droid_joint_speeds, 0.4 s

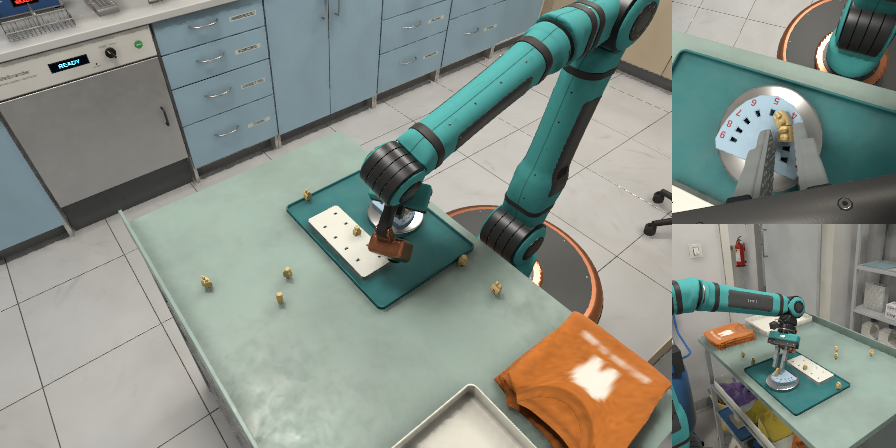R joints 8 -9 117 -17 102 -31, 428 -116 67, -53 -22 -82, -40 91 2, 18. Camera 1004 286 732, -47 -50 -72, -72 69 -1

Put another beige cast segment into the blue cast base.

[0.27, 0.16, -0.33, 0.40, -0.20, 0.47, 0.70]
